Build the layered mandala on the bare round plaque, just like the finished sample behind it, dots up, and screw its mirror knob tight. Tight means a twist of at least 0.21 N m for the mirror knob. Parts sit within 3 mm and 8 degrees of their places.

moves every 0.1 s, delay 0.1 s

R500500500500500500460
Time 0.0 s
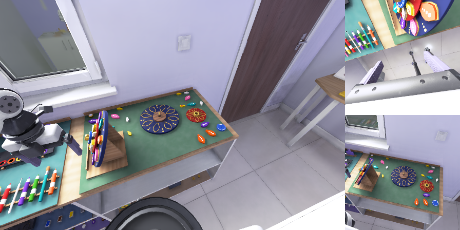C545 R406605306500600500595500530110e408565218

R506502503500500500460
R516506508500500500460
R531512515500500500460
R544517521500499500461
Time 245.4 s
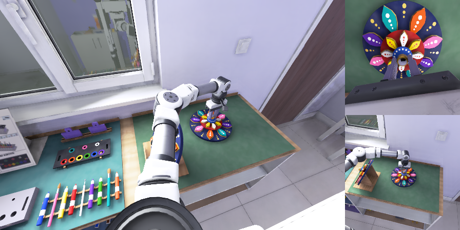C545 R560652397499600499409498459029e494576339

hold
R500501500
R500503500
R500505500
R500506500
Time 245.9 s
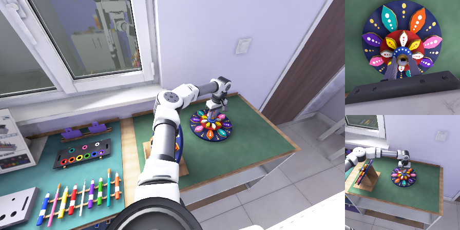C545 R560652397498600499409498459029e494576339

R500506500
R500506500
R500505500501500500500
R500500500500500500500
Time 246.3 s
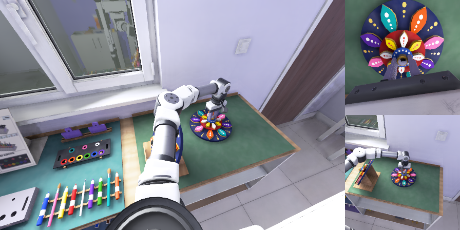C545 R560654397498600499409498459029e495578339

hold
hold
hold
hold
hold
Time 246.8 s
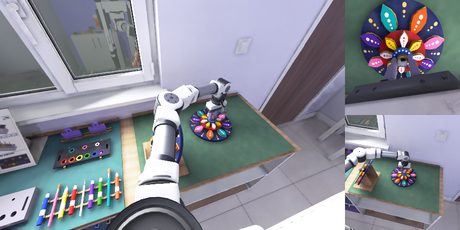C545 R560654397498600499409498459029e494577339

R500500500500521500505
R500500500500543500500
R500500500500555500500
R500500500500555500500
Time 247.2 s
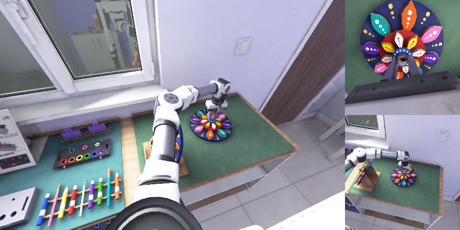C545 R560654397498600500400498495029e494578339

R500500500500556500500
R500500500499556500500
R500500500499556500500
R500500500499556500500
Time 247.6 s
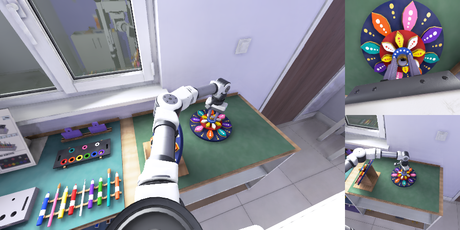C545 R560654397499600500424499565029e494579339

R500500500500556500500
R500500500500556500500
R500500500499556500500
R500500500499556500500
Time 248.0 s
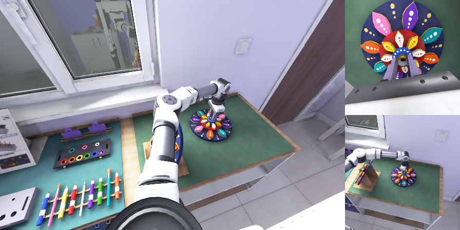C545 R560654397499600500491500600029e493579339

R500500500499556500500
R500500500499556500500
R500500500499556500500
R500500500499556500500
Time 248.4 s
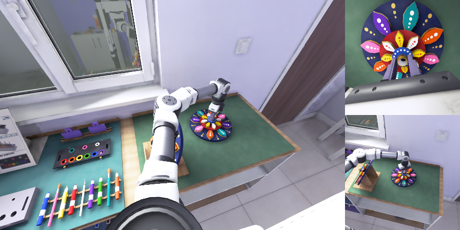C545 R560654397499600500563501578029e493580339

R500500500500556500500
R500500500500556500500
R500500500500556500500
R500500500500556501500
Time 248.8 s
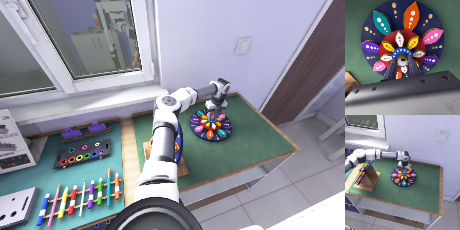C545 R560654397499600500599501512029e493581339

R500500500500556501500
R500500500500553501500
R500500500500535500500
R500500500500515500500
